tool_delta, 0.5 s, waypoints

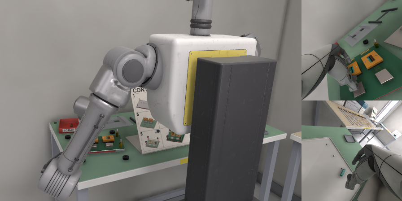R 363 508 1514, 0 100 0, 81 0 -58, 21, tips 16 25 122, 17 76 124, 7 47 80, -11 43 71. L -240 554 1167, 7 99 9, 25 7 -97, 27, tips 15 -21 122, 18 -80 124, 7 -49 68, -11 -47 60. Base. Camera 589, 1 30 96, 100 -4 0

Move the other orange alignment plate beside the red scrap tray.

R500500500500500500501t500500500i500500500m500500500r500500500 L501500492500500500502t500502500i500498500m500501511r500503510 B500500500
